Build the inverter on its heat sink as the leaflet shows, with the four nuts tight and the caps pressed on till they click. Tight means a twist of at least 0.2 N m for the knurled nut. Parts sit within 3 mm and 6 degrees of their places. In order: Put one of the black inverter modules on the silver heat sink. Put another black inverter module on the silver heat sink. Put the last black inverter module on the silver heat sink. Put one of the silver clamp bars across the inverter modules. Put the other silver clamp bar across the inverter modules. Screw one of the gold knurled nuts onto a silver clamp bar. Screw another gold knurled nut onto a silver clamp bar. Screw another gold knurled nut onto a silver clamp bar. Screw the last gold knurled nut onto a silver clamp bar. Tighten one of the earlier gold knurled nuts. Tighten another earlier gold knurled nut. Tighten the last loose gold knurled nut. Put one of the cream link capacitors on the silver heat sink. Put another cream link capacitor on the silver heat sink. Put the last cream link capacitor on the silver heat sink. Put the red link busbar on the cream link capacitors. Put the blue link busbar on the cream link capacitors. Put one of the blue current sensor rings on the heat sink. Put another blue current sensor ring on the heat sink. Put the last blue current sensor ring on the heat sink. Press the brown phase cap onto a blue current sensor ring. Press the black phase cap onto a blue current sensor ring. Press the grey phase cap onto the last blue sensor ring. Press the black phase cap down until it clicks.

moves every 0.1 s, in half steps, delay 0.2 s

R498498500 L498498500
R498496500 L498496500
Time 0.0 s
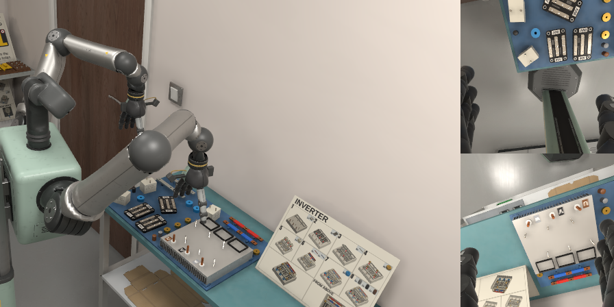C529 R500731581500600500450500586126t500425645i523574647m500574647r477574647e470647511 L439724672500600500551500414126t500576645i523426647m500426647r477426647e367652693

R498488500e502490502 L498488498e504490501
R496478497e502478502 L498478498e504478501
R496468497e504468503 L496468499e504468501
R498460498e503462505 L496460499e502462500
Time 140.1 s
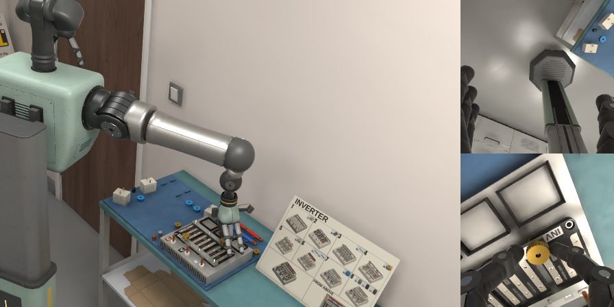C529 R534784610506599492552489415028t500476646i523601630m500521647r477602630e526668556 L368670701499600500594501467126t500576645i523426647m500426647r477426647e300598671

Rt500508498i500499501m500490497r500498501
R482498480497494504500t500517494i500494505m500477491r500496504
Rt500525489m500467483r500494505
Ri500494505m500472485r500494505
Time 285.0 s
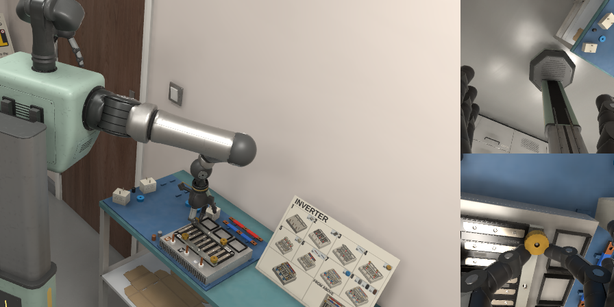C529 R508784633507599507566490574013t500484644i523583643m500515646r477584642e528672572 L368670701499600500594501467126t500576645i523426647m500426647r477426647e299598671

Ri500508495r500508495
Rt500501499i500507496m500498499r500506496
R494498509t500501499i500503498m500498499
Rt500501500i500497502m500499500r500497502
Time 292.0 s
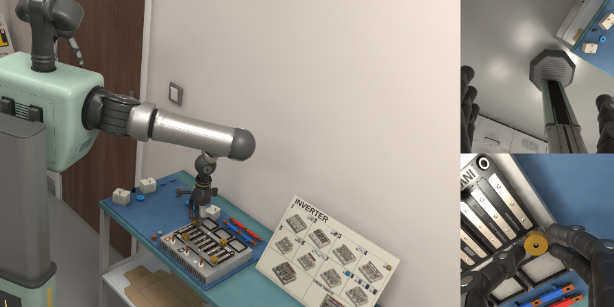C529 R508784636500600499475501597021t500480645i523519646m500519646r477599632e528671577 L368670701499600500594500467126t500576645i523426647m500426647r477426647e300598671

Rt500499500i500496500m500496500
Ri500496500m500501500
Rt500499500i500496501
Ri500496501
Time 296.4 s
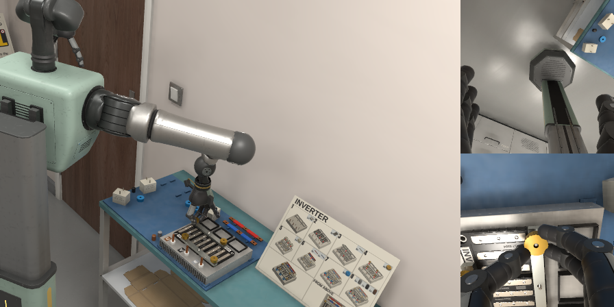C529 R508784634500600500571500570013t500484644i523510646m500514646r477586642e528673574 L368670701499600500594500467126t500576645i523426647m500426647r477426647e300598671

R496496499t500500499
Rt500500499i500501499m500501499
Rt500498500i500504500m500503500r500503499
Rt500495500i500510500m500506500r500508495
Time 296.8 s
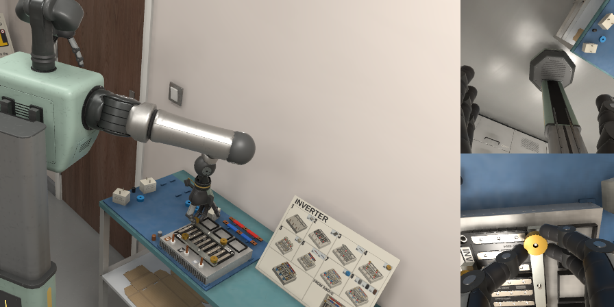C529 R508784634500600500571500570017t500481644i523512646m500516646r477585643e528672574 L368670701499600500594500467126t500576645i523426647m500426647r477426647e300598671

Rt500494500i500511501r500512492
Ri500506500r500508494
R498498498498494500500t500499500i500502500r500510492
R500500500498462500500m500500501e502496513
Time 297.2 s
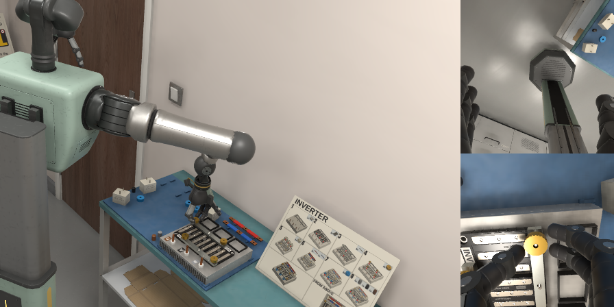C529 R508783634500600500571500570028t500476645i523522646m500521646r477594636e528672574 L368670701499600500594500467126t500576645i523426647m500426647r477426647e300598671

R501500504500426500500r500506495
R501498506502412500500r500503497
R501498506500408500500r500502498
R499498506500408500500
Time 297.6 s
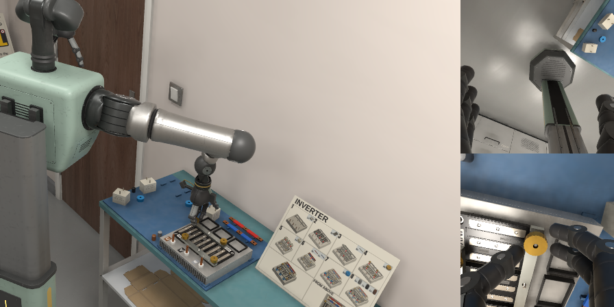C529 R508784635500600500533500595028t500476645i523522646m500522647r477601631e528672575 L368670701499600500594500467126t500576645i523426647m500426647r477426647e300598671

R497498505500414500500m500498500
R497498504500448500500t500504501i500496501m500495500
Rm500495500
Rt500504500i500496500m500495500
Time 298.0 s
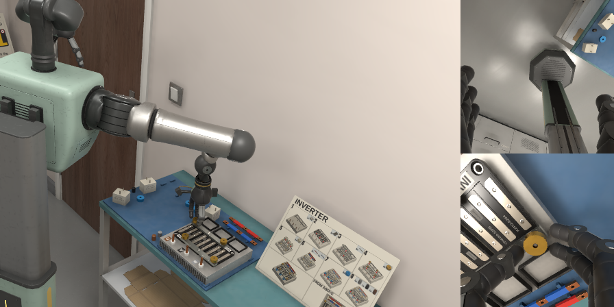C529 R508784636500600500476500597025t500477645i523521646m500520647r477602629e528672577 L368670701499600500594500467126t500576645i523426647m500426647r477426647e300598671

Rt500506500i500494500m500494500
Rt500506500i500494500m500494500
Rt500501500i500495500m500494500
Ri500494499m500499499
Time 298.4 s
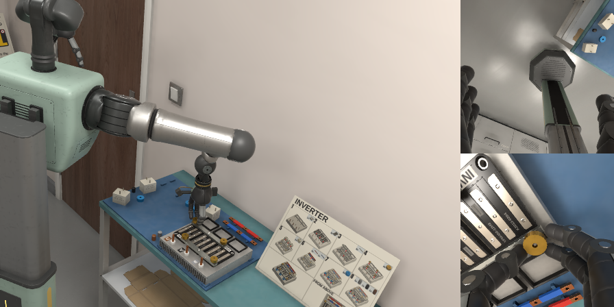C529 R508784636500600500475500597016t500481646i523515647m500515647r477602629e528672577 L368670701499600500594500467126t500576645i523426647m500426647r477426647e300598671

R496498497500502500500i500494500m500500499
R499498496500516500500t500503499i500499500m500497499
R499498496500532500500t500513495i500494497m500489496r500498502e501492504
R499498494500540500500t500520492i500488494m500483494r500494505
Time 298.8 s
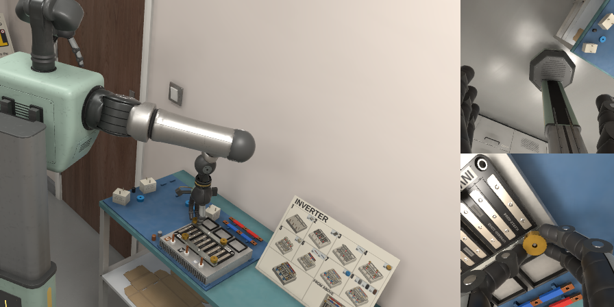C529 R508784636500600500480500598017t500480646i523511647m500515647r477602629e528672577 L368670701499600500594500467126t500576645i523426647m500426647r477426647e300598671

R497498493500540500500t500520491i500487494m500482493
R497496495500540498500r500494505
R495496495500540498500t500520491i500486494m500482492r500494505
R495496495500540500500t500522489i500484492m500480491r500493505
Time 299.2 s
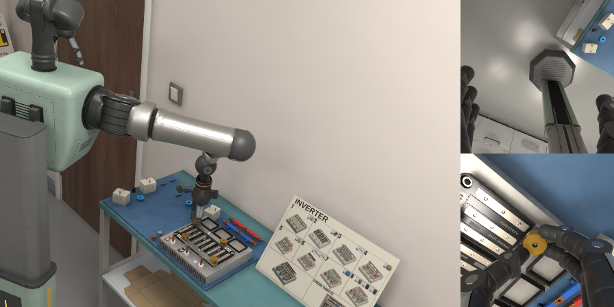C529 R509784635500600500510500600012t500483645i523510646m500513647r477597634e528671576 L368670701499600500594500467126t500576645i523426647m500426647r477426647e300598671

R495496495500538500500t500524488i500483491m500478490r500493505
R495496497500524500500t500525487i500482491
Rr500496503
R494496499
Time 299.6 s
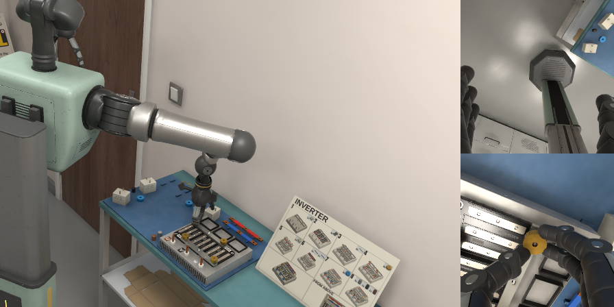C529 R509784635500600500535500594010t500484644i523510646m500512647r477589640e528672575 L368670701499600500594500467126t500576645i523426647m500426647r477426647e300598671

Rt500524488r500499500
R494496499500502500500
R495496497500516500500
R493496496500530500500
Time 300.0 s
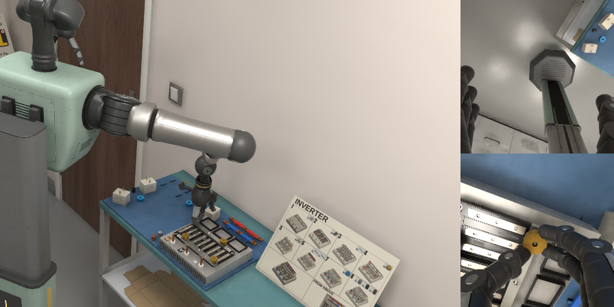C529 R509784635500600500536500593010t500484644i523510646m500511647r477585643e528672575 L368670701499600500594500467126t500576645i523426647m500426647r477426647e300598671

R493496496500536500500
R493496496500538502500
R493496496500538500500
R493496496500536500500
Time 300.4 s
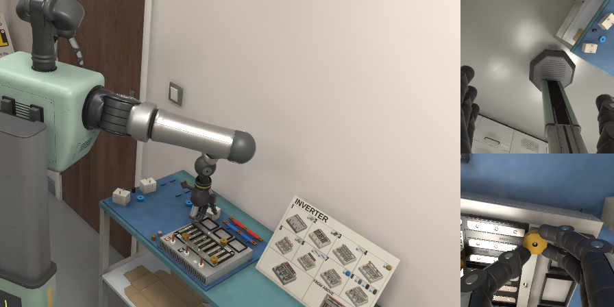C529 R509784634500600500558500581009t500484644i523510646m500511647r477583644e528672574 L368670701499600500594500467126t500576645i523426647m500426647r477426647e300598671

R492496498500522500500
hold
hold
Rt500518492i500486494m500484493r500505497
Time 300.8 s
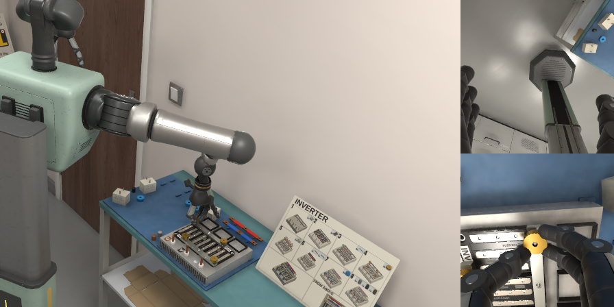C529 R508784634501600500571500570009t500484644i523510646m500511647r477583644e528672574 L368670701499600500594500467126t500576645i523426647m500426647r477426647e300598671

Rt500506498i500495498m500494498r500502499
Rt500499500i500501500m500501500r500500501
hold
Rt500499500
Ri500500499m500500499r500501500
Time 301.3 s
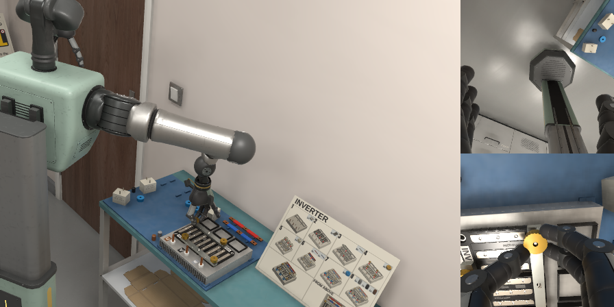C529 R508784633500600500571500570014t500483645i523512647m500514647r477582644e528672574 L368670701499600500594500467126t500576645i523426647m500426647r477426647e300598671

Rt500497499i500504499m500503499r500505497
Rt500493500i500509500m500508499r500509494
Rt500492500i500510500m500508499r500513491
Rt500494500i500506500m500505499r500514490
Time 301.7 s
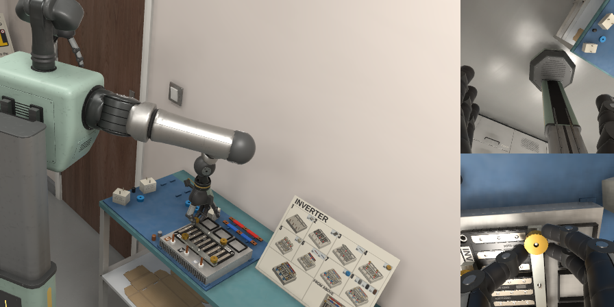C529 R508784634500600500571500570021t500479645i523516646m500518647r477586642e528672574 L368670701499600500594500467126t500576645i523426647m500426647r477426647e300598671

R498498500500494500500t500499500i500502500m500501500r500511492
R502498502500462500500t500502500
R503498505500428500500r500503497
R501498504500412500500r500503497
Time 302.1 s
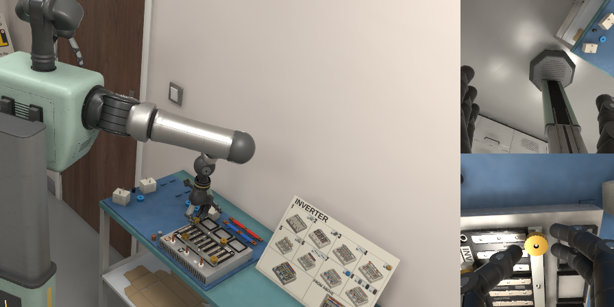C529 R508784634500600500562500579029t500475645i523522646m500522646r477600632e528672575 L368670701499600500594500467126t500576645i523426647m500426647r477426647e300598671

R499498506500408500500e501496515
R497498505500410500500
R497498505500414500500t500501500m500499500
R498498502500446500500t500504500i500496500m500496500
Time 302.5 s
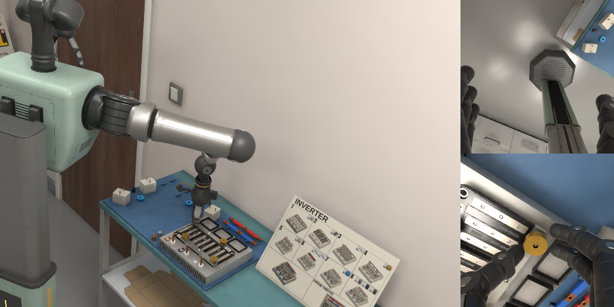C529 R508784636500600500499500600027t500477645i523522646m500522646r477599632e528672576 L368670701499600500594500467126t500576645i523426647m500426647r477426647e300598671

R498498500500482500500t500504500m500496500
Rt500504500m500496500
Rt500504500i500496500m500496500
Rt500499500m500496500
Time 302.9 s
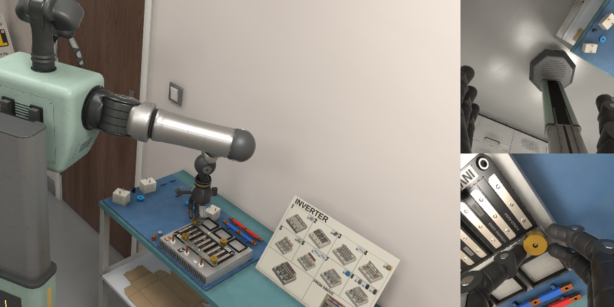C529 R508784636500600500474500597021t500480645i523519646m500518646r477599632e528672577 L368670701499600500594500467126t500576645i523426647m500426647r477426647e300598671

Rt500499500i500496500m500496500
Ri500496500m500501500
R498498500500504500500i500496501m500501500
R498498498500518500500i500496501
R499498496500532500500i500495500
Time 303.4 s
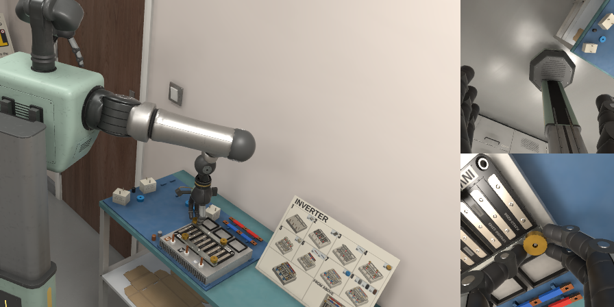C529 R508784636500600500475500597019t500479645i523514646m500516647r477599632e528672577 L368670701499600500594500467126t500576645i523426647m500426647r477426647e300598671

R499498494500538500500i500494500
R499498494500538500500t500504499i500496498m500497499r500503497
R499498494500540500500t500512496i500491496m500491497r500500499
R499498494500540498500t500519492i500486492m500486494r500497502
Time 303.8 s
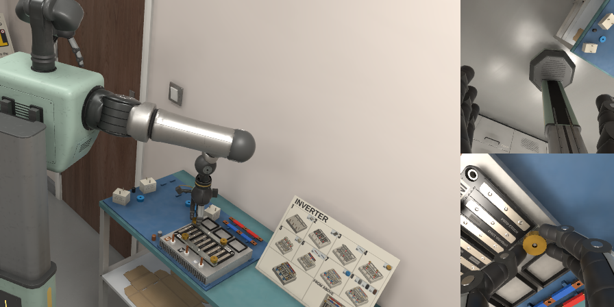C529 R508784636500600500499500600020t500479645i523510647m500517647r477600632e528672576 L368670701499600500594500467126t500576645i523426647m500426647r477426647e300598671

R499498496500540498500t500523489i500482491m500482493r500495504
R499498496500536500500t500520491i500484492m500484494r500495503
R499496496500522500500t500522490i500483492m500482493r500497502
R498496498500508500500t500523489i500482491m500482492r500498501
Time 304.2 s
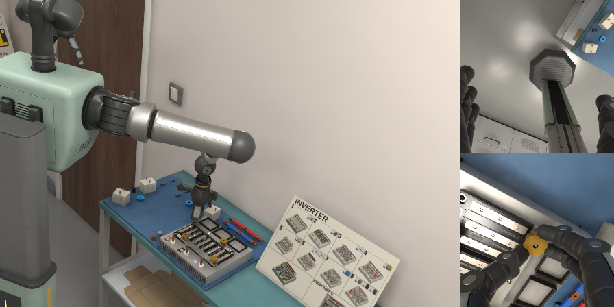C529 R508784635500600500528500596014t500482644i523508646m500514646r477592638e528672575 L368670701499600500594500467126t500576645i523426647m500426647r477426647e300598671

hold
Rt500522489
R498496498500502500500r500503498
R498496498500516500500
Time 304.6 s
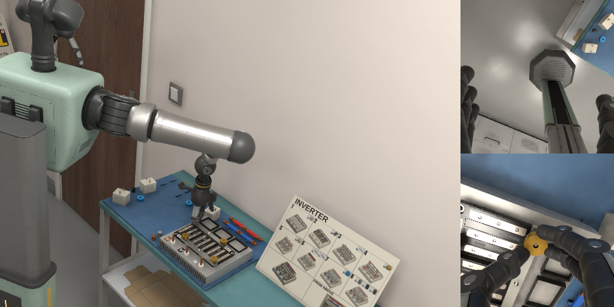C529 R508784635500600500535500594013t500483644i523508646m500514646r477585642e528672575 L368670701499600500594500467126t500576645i523426647m500426647r477426647e300598671

R497496495500530500500e500494508
R497496495500538500500
R497496495498540498500
R497496495498538498500
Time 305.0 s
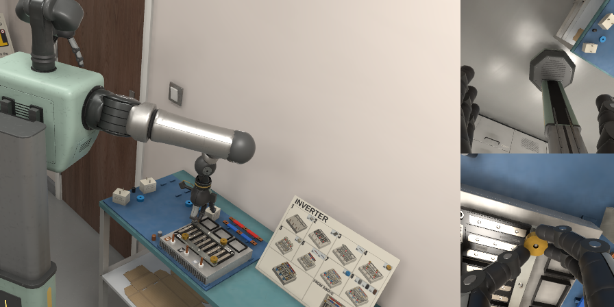C529 R508784634500600500549500587013t500483644i523507646m500514646r477585643e528671575 L368670701499600500594500467126t500576645i523426647m500426647r477426647e300598671

R497496495500534500500
R499496496500524500500i500485492m500481491
R498496498500510500500
hold
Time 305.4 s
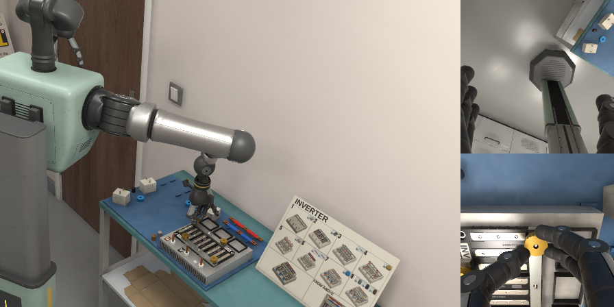C529 R508784634500600500570500572013t500483644i523507645m500514646r477585642e528672575 L368670701499600500594500467126t500576645i523426647m500426647r477426647e300598671

hold
Rt500511495i500492496m500490496r500502499
Rt500501500i500499500m500499500r500501500
Rt500499500i500501500m500501500
hold
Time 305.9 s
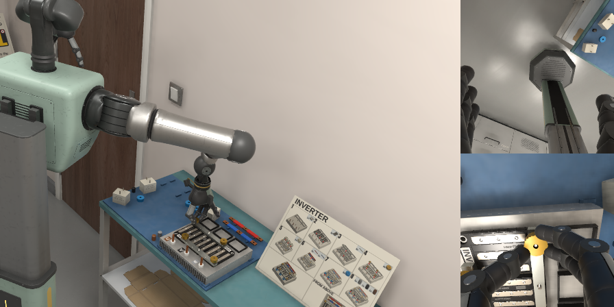C529 R508784634500600500571500570014t500483644i523507646m500515646r477585642e528672575 L368670701499600500594500467126t500576645i523426647m500426647r477426647e300598671

Rt500500499i500501499m500500499r500499500
Rt500499500i500502500m500501500r500500501
Rt500496500i500507500m500504500r500503498
Rt500494500i500512500m500506500r500510493
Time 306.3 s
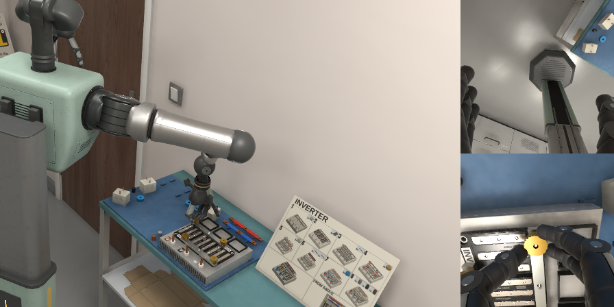C529 R508784634500600500571500570019t500480644i523509646m500517646r477585642e528672575 L368670701499600500594500467126t500576645i523426647m500426647r477426647e300598671

Rt500493500i500515500m500504500r500511492
Rt500497501i500510501r500510493
R498498500500478500500t500500501i500503501
R499498504500442500500t500502501i500499501r500508493
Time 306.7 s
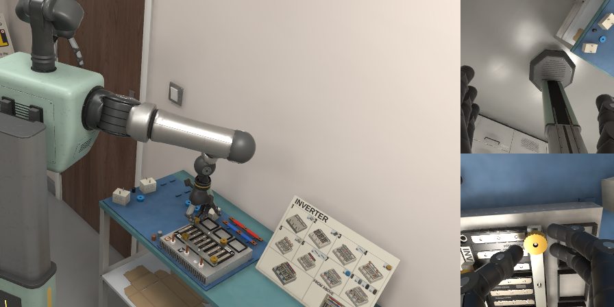C529 R508783634500600500571500570029t500474644i523523646m500521646r477594637e528672575 L368670701499600500594500467126t500576645i523426647m500426647r477426647e300598671

R501498506500418500500i500498500r500507494
R501498506500410502500t500502500r500504497
R499498506500408502500r500504496
R497498505500410500500
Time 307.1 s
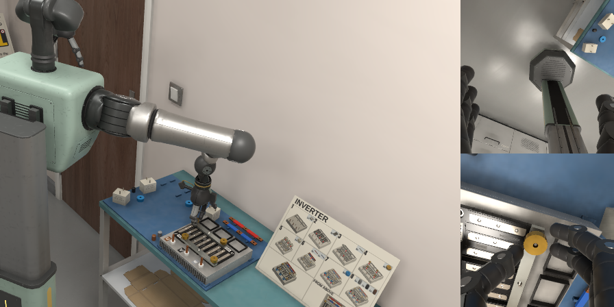C529 R508784635500600500524500597028t500476645i523522647m500521646r477600632e528672576 L368670701499600500594500467126t500576645i523426647m500426647r477426647e300598671

R497498504500428500500t500504500i500497500m500498501
R498498502500464500500t500506500i500495500m500496501
hold
Rt500506500i500495500m500494500
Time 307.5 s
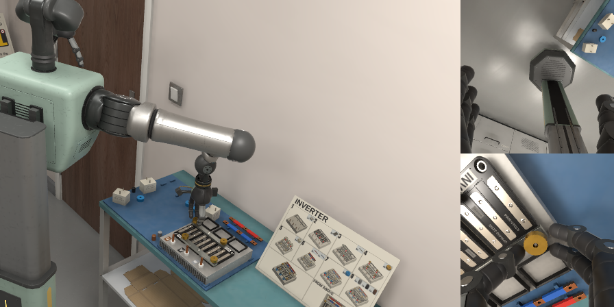C529 R508784636500600500475500597023t500479645i523520647m500520647r477602629e528672577 L368670701499600500594500467126t500576645i523426647m500426647r477426647e300598671

Rt500501500i500495500m500494500
Ri500495500m500494499
Ri500495500m500499499
Ri500495500
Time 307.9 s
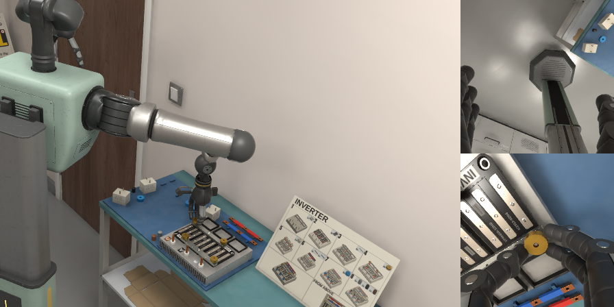C529 R508784636500600500475500597016t500481646i523514647m500515647r477602629e528672577 L368670701499600500594500467126t500576645i523426647m500426647r477426647e300598671

R498498498500510500500i500495500e501494504
R499498496500526500500t500511496i500494497m500491497r500498502
R499498494500536498500t500519492i500488494m500486495r500495504
R499498494500540498500r500494505
R497498495500540500500t500519491i500488494m500485494r500494505
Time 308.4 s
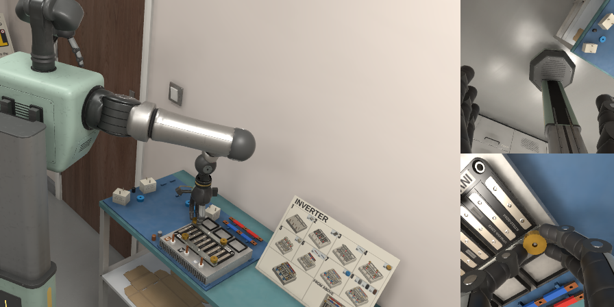C529 R509784636500600500487500599014t500482645i523511647m500514646r477601630e528672577 L368670701499600500594500467126t500576645i523426647m500426647r477426647e300598671

R495498495500538500500t500519491i500486494m500485494r500494505
R495498495500540500500t500521490i500485493m500483493r500493505
R495496495500542500500t500523489i500483492m500481492r500493504
R496496497500532498500t500524488m500479491r500493504
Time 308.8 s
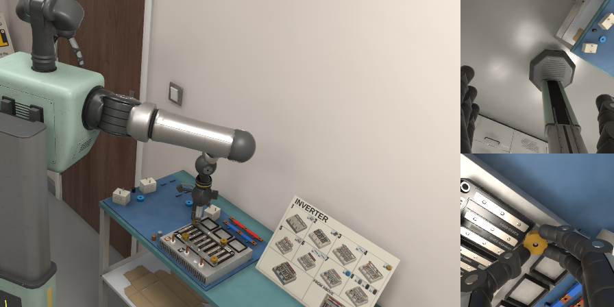C529 R509784635500600500517500599012t500484644i523510646m500513646r477594636e528672576 L368670701499600500594501467126t500576645i523426647m500426647r477426647e300598671

Rm500479490r500493504
R498498500500504500500r500493504
Rr500493504
Rr500493503
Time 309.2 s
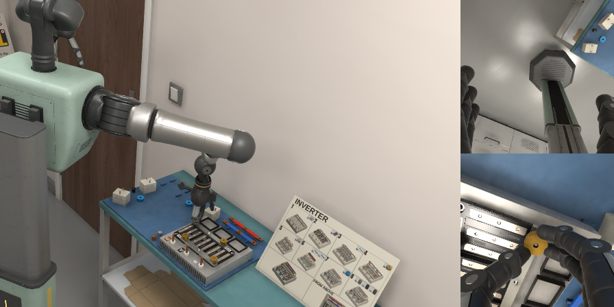C529 R508784635500600500534500594012t500484644i523509646m500514646r477585641e528672575 L368670701499600500594500467126t500576645i523426647m500426647r477426647e300598671

R498496498500508500500
R496496497500522500500
R496498497500530500500
R497496495500534500500
